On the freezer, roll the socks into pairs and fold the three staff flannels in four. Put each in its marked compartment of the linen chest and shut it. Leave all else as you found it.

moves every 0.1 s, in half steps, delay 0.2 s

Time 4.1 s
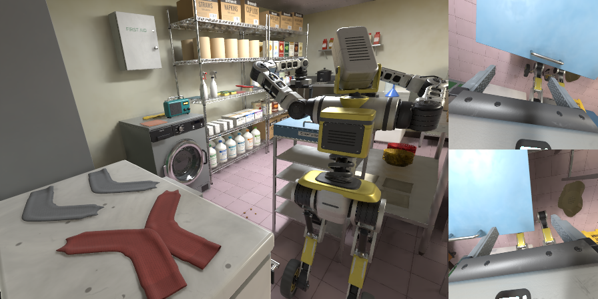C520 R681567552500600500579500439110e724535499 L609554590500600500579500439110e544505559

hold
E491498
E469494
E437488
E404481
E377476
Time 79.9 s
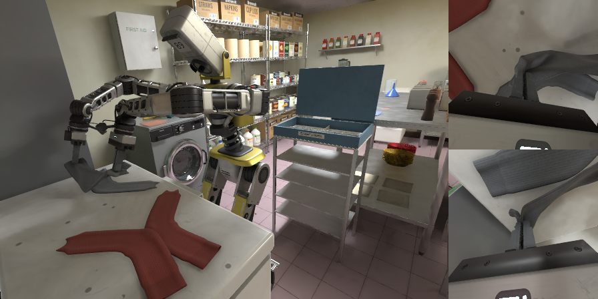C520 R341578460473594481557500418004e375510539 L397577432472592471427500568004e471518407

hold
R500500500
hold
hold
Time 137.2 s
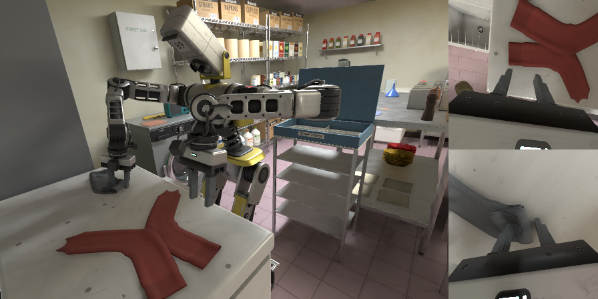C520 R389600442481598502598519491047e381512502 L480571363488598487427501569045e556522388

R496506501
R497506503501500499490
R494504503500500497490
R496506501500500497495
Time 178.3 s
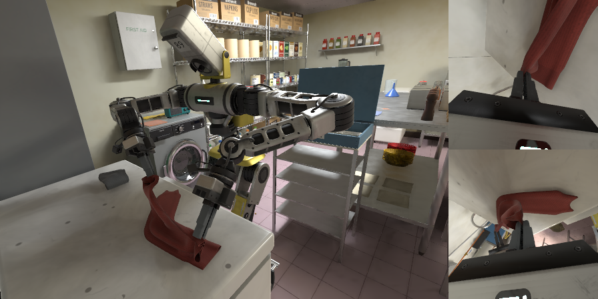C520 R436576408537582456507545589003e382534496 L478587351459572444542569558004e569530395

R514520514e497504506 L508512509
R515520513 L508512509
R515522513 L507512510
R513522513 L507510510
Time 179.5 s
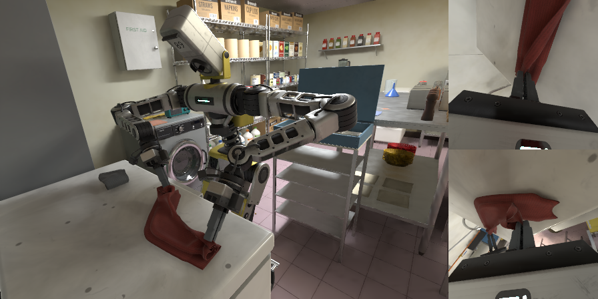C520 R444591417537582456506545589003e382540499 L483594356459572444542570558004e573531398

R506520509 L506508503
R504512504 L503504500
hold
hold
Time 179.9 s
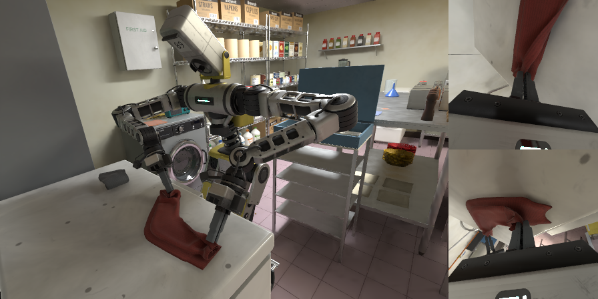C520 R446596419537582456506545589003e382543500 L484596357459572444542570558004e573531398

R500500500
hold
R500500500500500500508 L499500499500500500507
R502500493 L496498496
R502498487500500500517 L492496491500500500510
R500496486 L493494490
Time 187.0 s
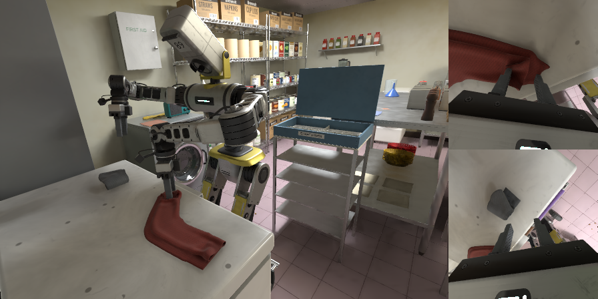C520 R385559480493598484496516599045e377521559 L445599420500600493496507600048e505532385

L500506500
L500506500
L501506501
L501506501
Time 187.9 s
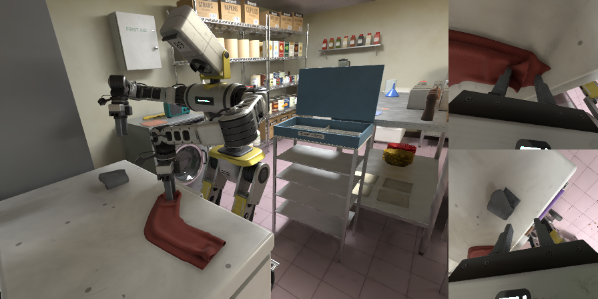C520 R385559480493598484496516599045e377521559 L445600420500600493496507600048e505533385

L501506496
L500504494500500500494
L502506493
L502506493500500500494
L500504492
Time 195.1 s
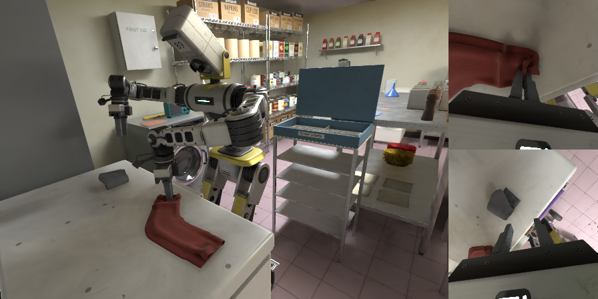C520 R385559480493598484496516599045e377521559 L446600415500600498497502600006e508533384

L499480487531500500500
L499484487530500502500
L502488484530500502500
L502488484530502502500
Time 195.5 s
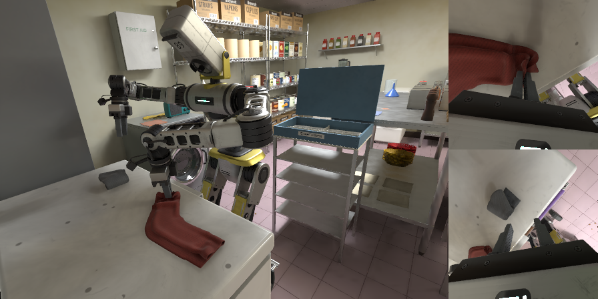C520 R385559480493598484496516599045e377521559 L446595412500598520497480598005e515534382

L500488483531500501500
L500490483531500501500
L502492482528500500500
L502496484521500502500
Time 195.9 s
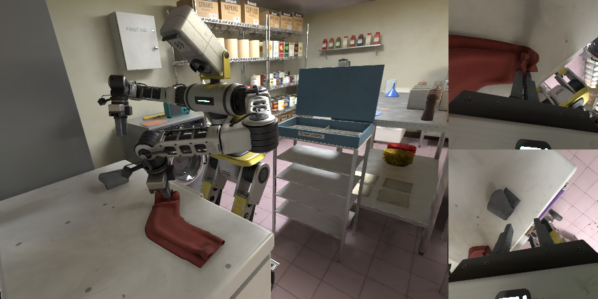C520 R385559480493598484496516599045e377521559 L446592408499591542497458591005e518537382

L499498490514500500500
hold
hold
L500500500
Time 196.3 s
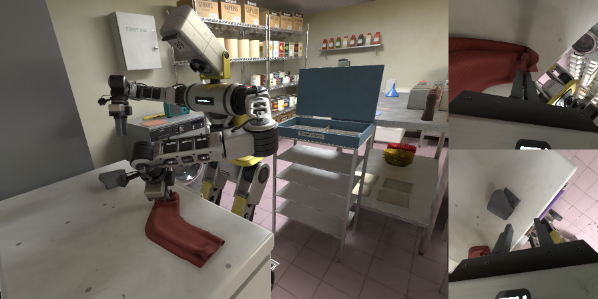C520 R385559480493598484496516599045e377521559 L446591405499584555497445584005e518539383

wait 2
L500500497504500501500
L500498492510500502500
L500498486517500500500
L499500482523500500500
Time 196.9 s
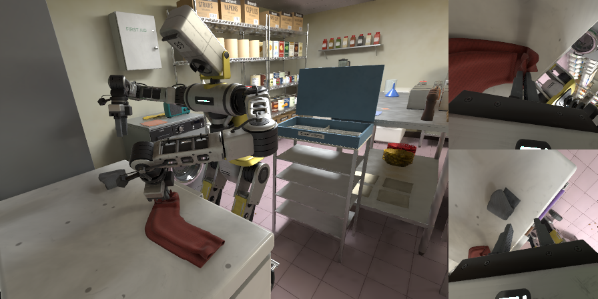C520 R385559480493598484496516599045e377521559 L446591405499583555498445583005e518540383

L497502480525498500500
L499504479524498502500
L500508480521500502500
L500512480518500502500
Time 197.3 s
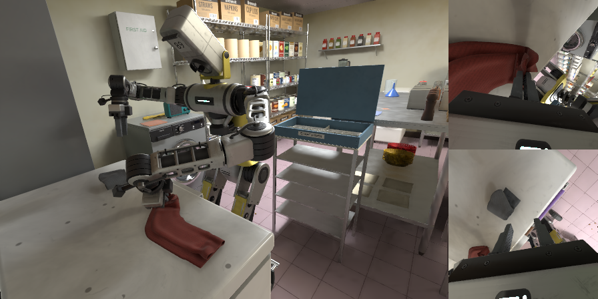C520 R385559480493598484496516599045e377521559 L446591401498574567497433574005e516543383

L499516482516500502500
L500518483514500500500
L500514489511500500500
L500510492506500500500
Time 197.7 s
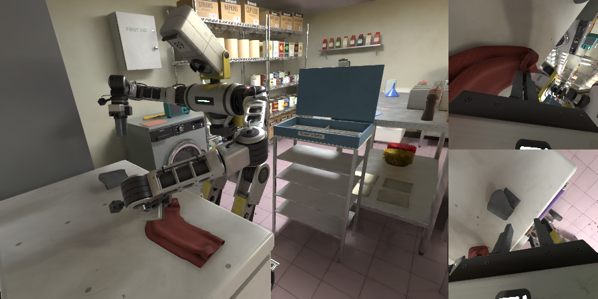C520 R385559480493598484496516599045e377521559 L446593397497563577498423563005e512546385

L499504496503500500500
hold
hold
hold
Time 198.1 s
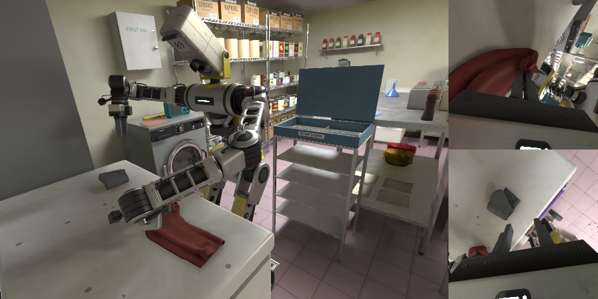C520 R385559480493598484496516599045e377521559 L445596395497559581498419559005e508548386

L500498506500500500514
L501496510500500500517
L501494510
L500494506500500500508
L499490501
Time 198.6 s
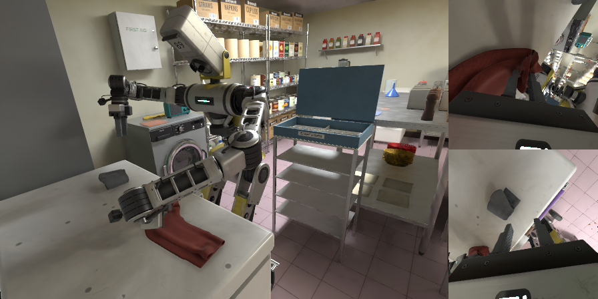C520 R385559480493598484496516599045e377521559 L445595396497559581498419559022e509548386

L499488499e500490497
L500484494e500486497
L502484490
L503482483
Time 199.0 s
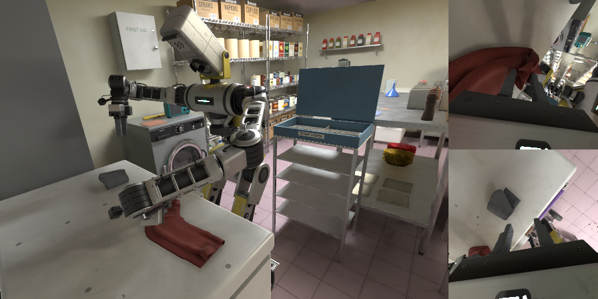C520 R385559480493598484496516599045e377521559 L445593397497559581498419559030e510547386

L500480477
L500478472
L501478469
L500486480
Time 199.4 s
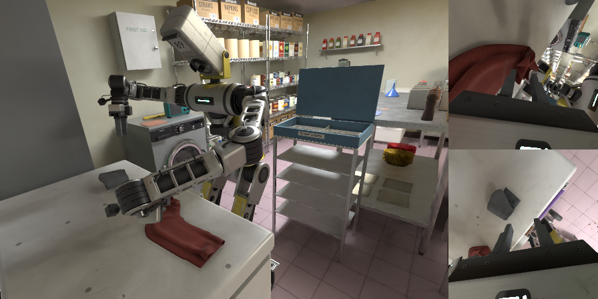C520 R385559480493598484496516599045e377520559 L446589393497559581498419559030e508545385

hold
hold
hold
hold
L500496503496500499504
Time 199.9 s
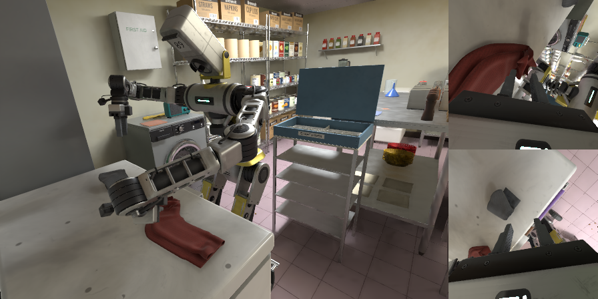C520 R385559480493598484496516599045e377520559 L446586389497559581498419559030e506543386

L500492506489500500500
L500488514480500500500
L501486521472498500503
L500486523468498498500
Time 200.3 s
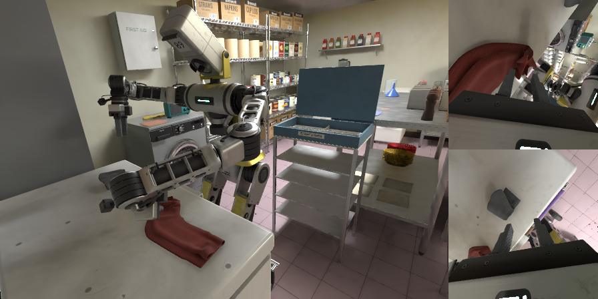C520 R385559480493598484496516599045e377520559 L446585390497563577498423563034e508542385

L498490521468498498503
L497494520467500498500e523472495
L498496521468500498503e514470495
L500496523468498498500
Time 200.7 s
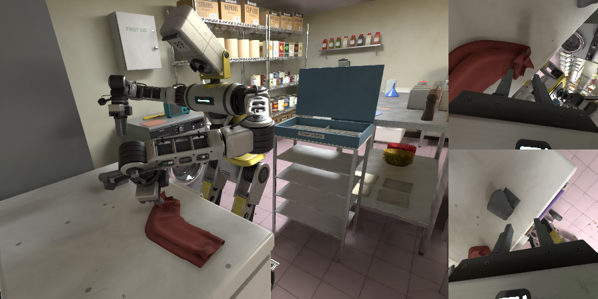C520 R385559480493598484496516599045e377520559 L446583395497580560496440580040e516537383

L501500521467498498503
L501500518468500498500
L498502518468500498500
L498504521468500498500
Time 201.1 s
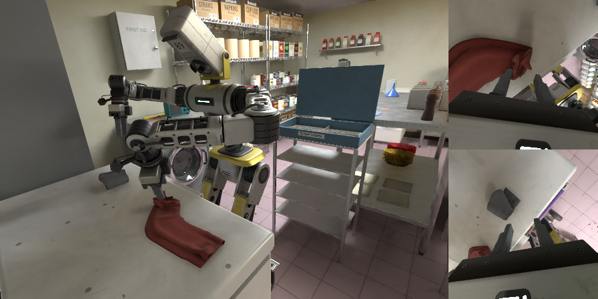C520 R385559480493598484496516599045e377521559 L446582400498594535495465593046e519531382

L500508523468500498500
L500516523468500498500
L497522523468500498500
L495526518468500498500
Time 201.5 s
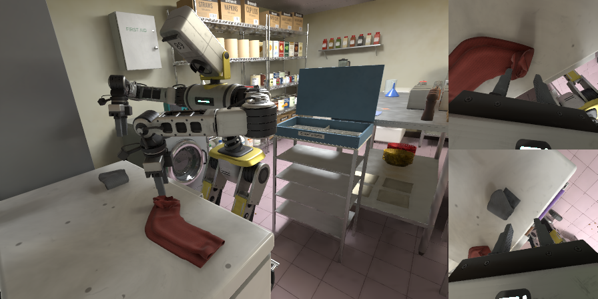C520 R385559480493598484496516599045e377521559 L445584404499599514495486599046e517528382

L497530514469500499500
L500540508477500500500
L501546507487500498500
L501540504e489510503
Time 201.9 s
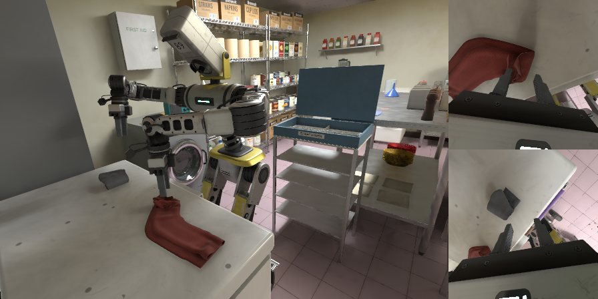C520 R385559480493598484496516599045e377521559 L445590408500600490494510599046e511527383

L500528500497500500500
L499514499
hold
hold
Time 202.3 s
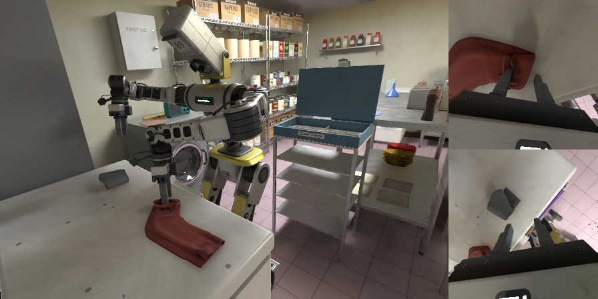C520 R385559480493598484496516599045e377520559 L445598408500599486494514599046e508529384

hold
L501500499
L501504499
L500506500
L500506500
L500506500
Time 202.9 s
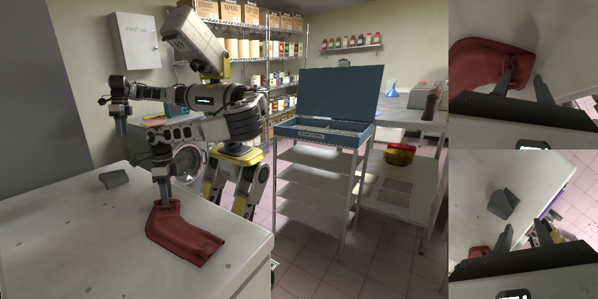C520 R385559480493598484496516599045e377521559 L445598408500599486494514599046e508530384

L500506500
L500506500
hold
L501504501
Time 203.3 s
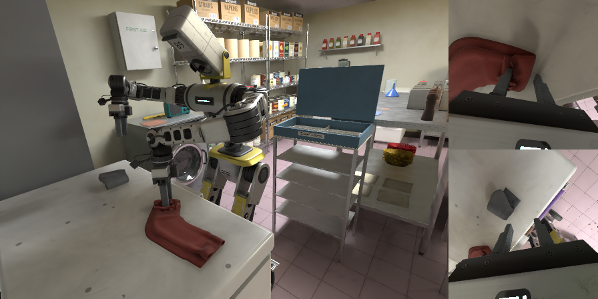C520 R385559480493598484496516599045e377521559 L445599408500599486494514599046e508531384

hold
hold
hold
L499502499501500499494
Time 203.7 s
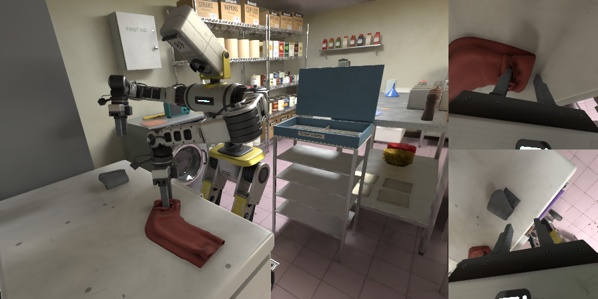C520 R385559480493598484496516599045e377521559 L445600408500599486494514599046e508531384

L500504497
L501504496500500500492
L500502494
L500504494500500500490
L500504494500500500490
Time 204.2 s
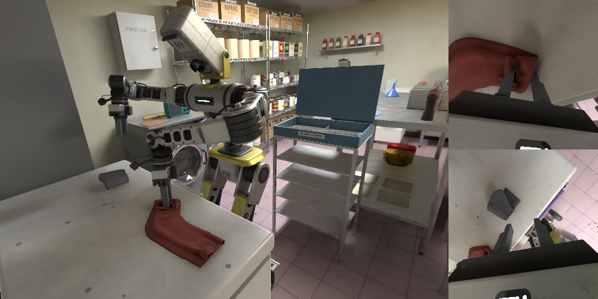C520 R385559480493598484496516599045e377521559 L445600408501599486495514599034e508531384

L501504496501500499497
L500506494
L500506494501500501491
L502504493
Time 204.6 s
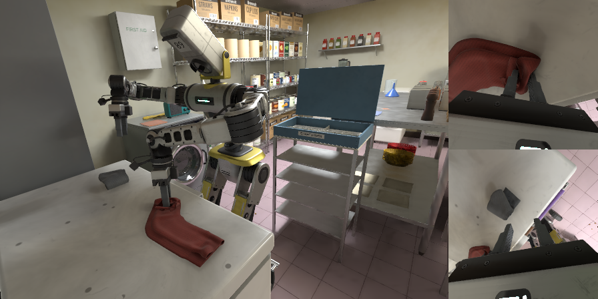C520 R385559480493598484496516599045e377521559 L445600407501599486495514599023e508531384

L501506496501500499495
L500506494
L500504494500500500494
L502504493500500500494
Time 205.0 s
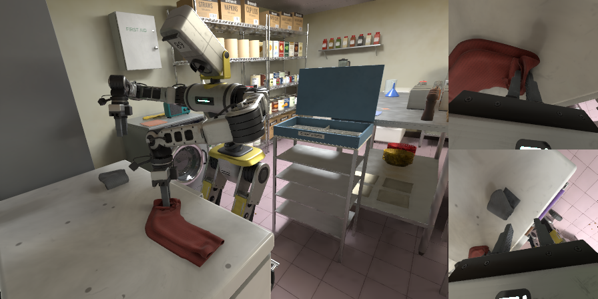C520 R385559480493598484496516599045e377521559 L445600406500599486495514599012e509531383

L502506493
L502506493
hold
L501504496
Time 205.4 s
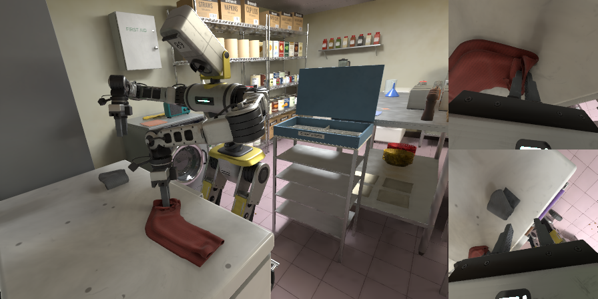C520 R385559480493598484496516599045e377521559 L445600405501599486495514599008e509531383

hold
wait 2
L500500497504500501500
L500498494510498502500
L500492492518496502500
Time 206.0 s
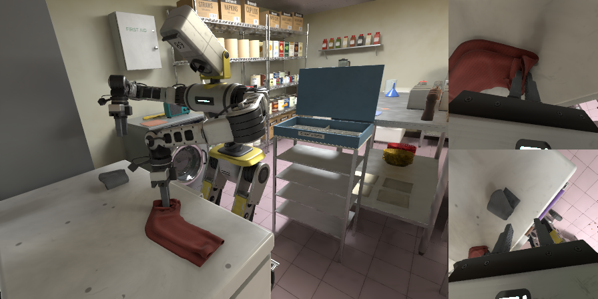C520 R385559480493598484496516599045e377521559 L445600404501599486495514599008e509531383

L500484489527496502500
L502480487531494503500
L500480489531494503500
L500482489530494502500
